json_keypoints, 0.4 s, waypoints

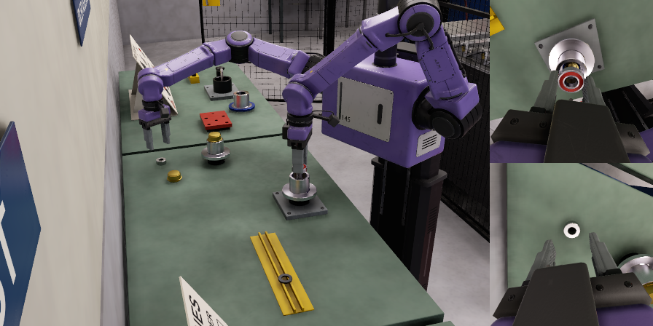R 512 -540 77, -1 0 -100, -100 -10 0, 55. L 343 -30 129, 0 0 -100, -81 -58 0, 41. Base. Camera 1215 911 766, -53 -73 -44, -80 60 -4
{"right": {"points": [512.3, -540.4, 197.0, 549.2, -536.1, 76.8, 474.2, -543.6, 77.2]}, "left": {"points": [342.5, -30.1, 248.9, 317.9, -47.2, 128.8, 367.4, -12.0, 129.0]}, "base": [0.0, 0.0, 0.000]}

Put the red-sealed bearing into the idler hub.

{"right": {"points": [512.1, -540.3, 197.1, 548.9, -536.1, 76.9, 473.9, -543.5, 77.3]}, "left": {"points": [341.7, -29.9, 244.8, 321.1, -44.3, 124.7, 362.5, -14.8, 124.9]}}
